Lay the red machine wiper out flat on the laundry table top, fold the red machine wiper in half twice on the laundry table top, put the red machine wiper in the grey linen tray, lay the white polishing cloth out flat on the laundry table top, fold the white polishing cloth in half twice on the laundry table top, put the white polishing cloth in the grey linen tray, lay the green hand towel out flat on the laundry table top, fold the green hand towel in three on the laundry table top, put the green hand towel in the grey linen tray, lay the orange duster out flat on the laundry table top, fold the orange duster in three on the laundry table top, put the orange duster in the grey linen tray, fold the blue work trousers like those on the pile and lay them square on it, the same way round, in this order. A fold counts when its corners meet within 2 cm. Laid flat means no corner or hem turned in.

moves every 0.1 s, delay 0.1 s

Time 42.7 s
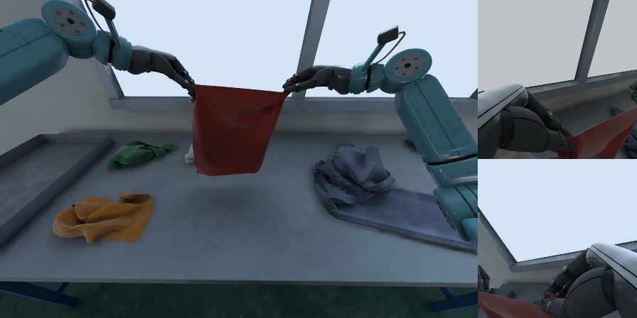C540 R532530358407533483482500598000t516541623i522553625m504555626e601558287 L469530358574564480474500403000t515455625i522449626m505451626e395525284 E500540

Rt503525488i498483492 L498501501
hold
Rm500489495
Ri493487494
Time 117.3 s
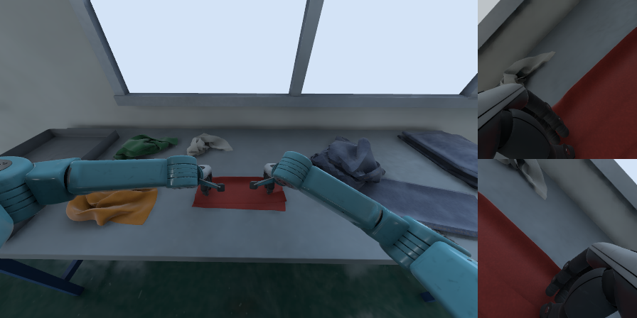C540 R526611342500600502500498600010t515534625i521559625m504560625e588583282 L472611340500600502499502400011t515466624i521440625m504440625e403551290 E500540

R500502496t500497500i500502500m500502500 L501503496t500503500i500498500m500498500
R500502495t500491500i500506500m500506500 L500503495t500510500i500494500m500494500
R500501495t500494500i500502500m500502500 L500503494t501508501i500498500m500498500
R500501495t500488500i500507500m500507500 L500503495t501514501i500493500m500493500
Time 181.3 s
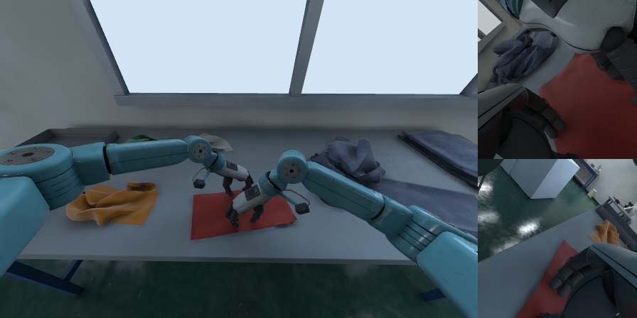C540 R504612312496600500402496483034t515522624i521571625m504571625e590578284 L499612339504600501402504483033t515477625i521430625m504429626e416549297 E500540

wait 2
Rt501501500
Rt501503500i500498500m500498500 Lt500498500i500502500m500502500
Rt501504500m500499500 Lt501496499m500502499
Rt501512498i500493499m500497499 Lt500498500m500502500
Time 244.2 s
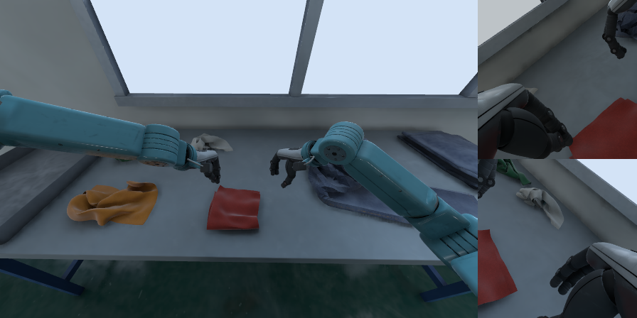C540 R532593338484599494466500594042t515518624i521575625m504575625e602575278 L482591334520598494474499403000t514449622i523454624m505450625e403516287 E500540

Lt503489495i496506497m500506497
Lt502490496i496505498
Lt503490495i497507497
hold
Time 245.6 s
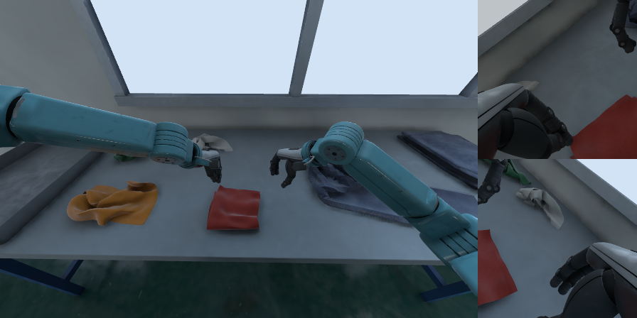C540 R532593338484599494466500594042t515518624i521575625m504575625e602575278 L482594337514598489484491402000t513450620i521453623m504447624e412516291 E500540

L506513516493489508500t503519505i501486503m500491502
L506512516493489508500t503517505i500487503m500495501
L506513516493489508500t503516502i500487501m500492500
L504513513495491506500t500514500i499487500m500488500
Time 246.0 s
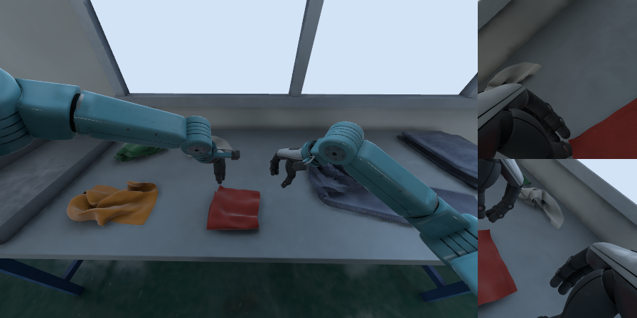C540 R532593338484599494466500594042t515518624i521575625m504575625e602575278 L484599343506598481499481402009t515465624i522441625m504440626e422518295 E500540

L502513506497496503500t500512500i500488500m501489500
L500513500
L500513499i500497500m500497500e499511503
L501513499e498512503
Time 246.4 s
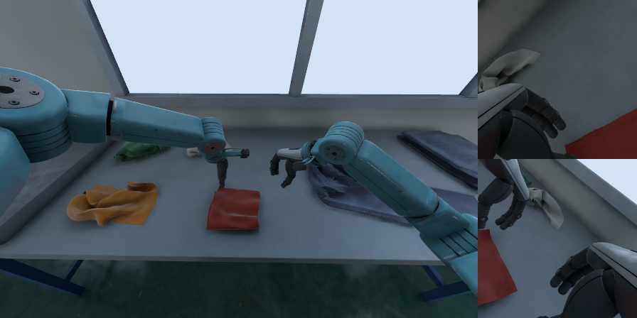C540 R532593338484599494466500594042t515518624i521575625m504575625e602575279 L485605346502597475508475403037t515479625i521427625m504428626e429524298 E500540

L500514499
L500510498t500497500m500501500
L501506494t501492499i500503500m500503499
L502503492t500495500i500504500m500505500
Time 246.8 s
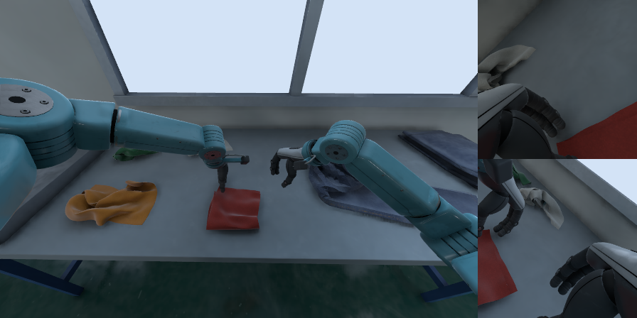C540 R532592338484599494466500594042t515518624i521575625m504575625e602574278 L485609344502597476508476403036t515478625i521427625m504427626e428526298 E500540

L502501492t500499500i500502500m500501500
L501500494t500494499i500504499m500502499
L501499497t499500500i500501500m500502500
Lt500497500i500502500m500502500
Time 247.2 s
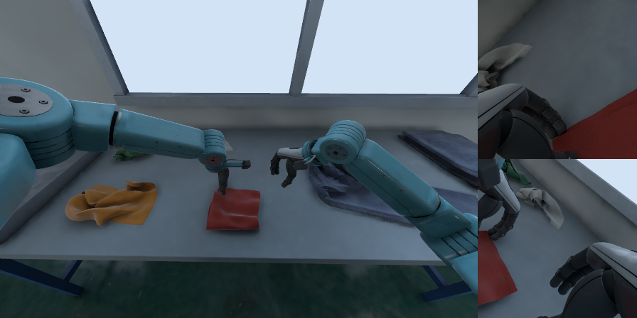C540 R532592338484599494466500594042t515518624i521575625m504575625e602574278 L486609342502597476508476403028t515473624i521431625m504430625e428525298 E500540

Lt501494498i500504499m500503499
Lt500502500i500501500m500501500
Li500499501m500500501
Lt500504501i500499501m500500501
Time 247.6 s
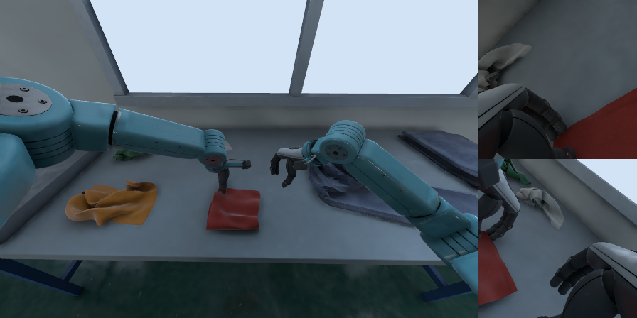C540 R532592338484599494466500594042t515518624i521575625m504575625e602574278 L486609341502597476508476403020t516469623i521434624m504433624e428525298 E500540

L499501499t500499500
Lt500500501i500502500m500502500
L498500499t500498500
L498500499t501492499i500506499m500504499
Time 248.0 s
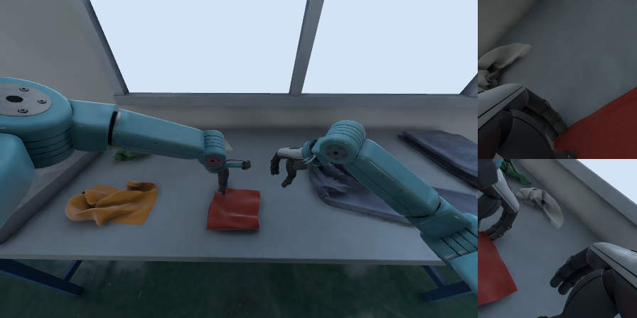C540 R532592338484599494466500594042t515518624i521575625m504575625e602574278 L486609341502597476508476403024t515473624i521434626m504434626e428525298 E500540

L498500499t501483495i499511497m500506498
L498500499t502479493i499515495m500508497
L498500499t501483494i499512496m500507498
L499499499t501493498i500505499
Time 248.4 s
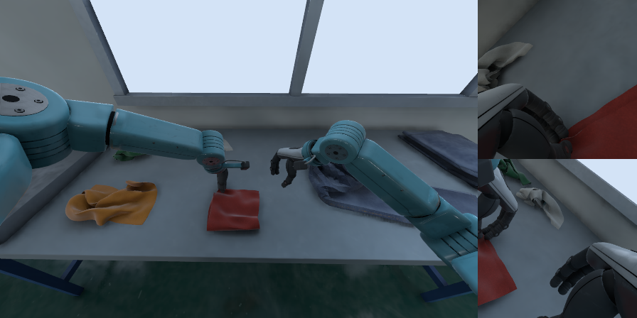C540 R532592338484599494466500594042t515518624i521575625m504575625e602574278 L485609341502597476508476403000t516457620i520445623m504440624e427525298 E500540

L500499499t499510505i501496503m500499503
Lt500506503i500497501m500498502
L501499499t499508503i500497501
Lt500501500i500499500
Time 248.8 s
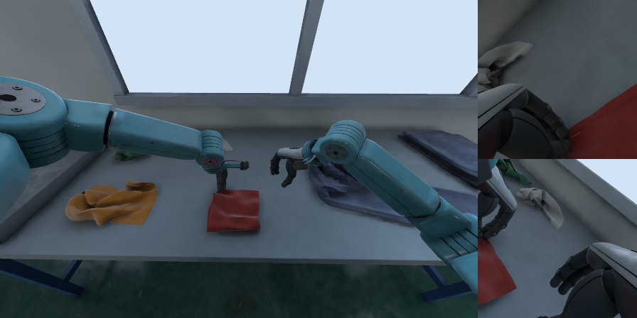C540 R532592338484599494466500594042t515518624i521575625m504575625e602574278 L485609340502597476508476403003t516461623i521443625m504442625e426525298 E500540

L500498499t501492498i500505499m500503499
Lt500497501i500502501m500503501
L500499499i500502501m500504501
Lt499500502i500502501m500504501
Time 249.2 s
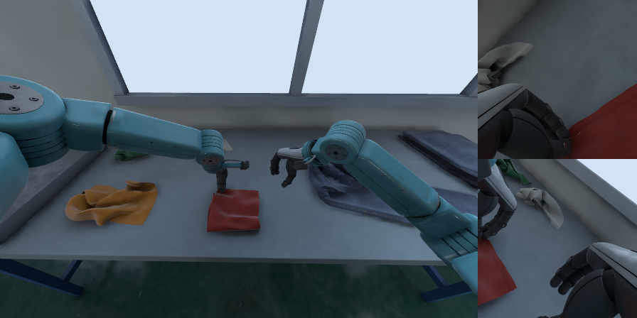C540 R532592338484599494466500594042t515518624i521575625m504575625e602574278 L485609340502597476508476403000t516458624i521444625m504444625e426524298 E500540

Lt500496500i500505500m500505500
Lt500494500i500505500m500506500
Li500506499m500506499
Lt500495499i500507498m500505499
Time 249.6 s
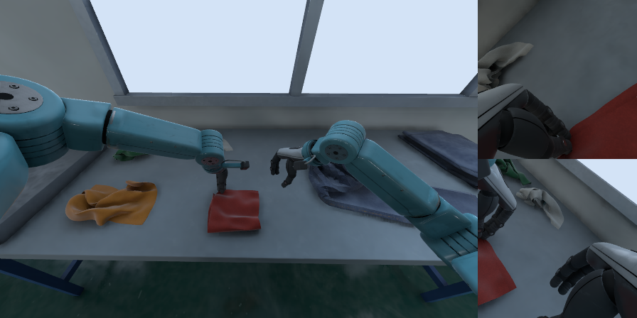C540 R532592338484599494466500594042t515518624i521575625m504575625e602574278 L485608340502597476508476403000t515458625i521447626m504449626e426524298 E500540

Lt501485495i499511496m501506497
Lt503475490i498517493m501508496
Lt504468485i497522490m501510495
Lm501509495
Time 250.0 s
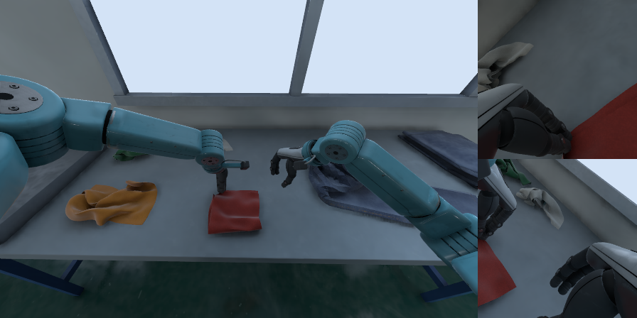C540 R532592338484599494466500594042t515518624i521575625m504575625e602574278 L485608340502597476508476403000t514455625i522449626m504454625e426524298 E500540

Lt504470486
Li496520490
hold
hold
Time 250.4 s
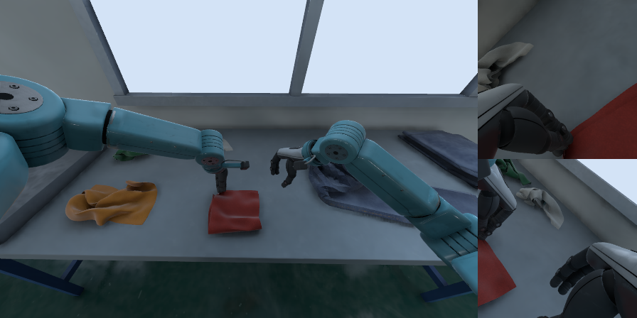C540 R532592338484599494466500594042t515518624i521575625m504575625e602574278 L485608340502597476508476403000t512451624i522452625m503455624e426524298 E500540

L499495499502502499500
L498490497505505497500
L497486496507506495500
L496486496507507495500m502507496e481489492
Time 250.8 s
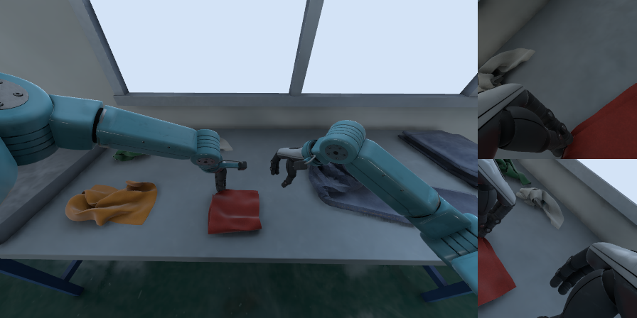C540 R532592338484599494466500594042t515518624i521575625m504575625e602574278 L485605339505598481501481402000t513450623i522452625m503456624e422522296 E500540

L497486496507507495500e483489492
L497487495507507495500
L498491497505505497500
L499496499t502507501i499498500m501494501
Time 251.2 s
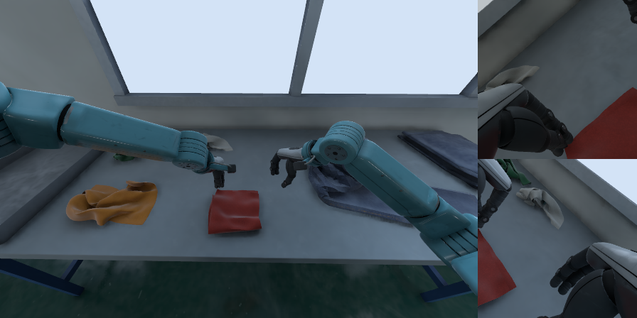C540 R532593338484599494466500594042t515518624i521575625m504575625e602574278 L483600338510599490491491401000t513450623i522451625m504456624e415519293 E500540

hold
Lt502506501
Lt502494497i498510496m500499500
Lt503484492i498517493m500503498
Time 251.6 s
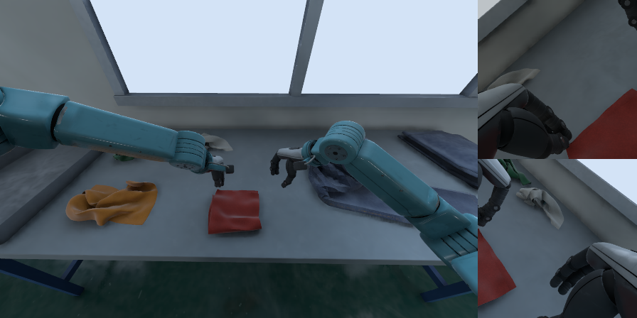C540 R532593338484599494466500594042t515518624i521575625m504575625e602574278 L483600338510599490491491401000t514452623i522447626m504453624e415519293 E500540

Lt503483492i498517493
hold
Lt502488494i495508496
Lt502490495i495505497
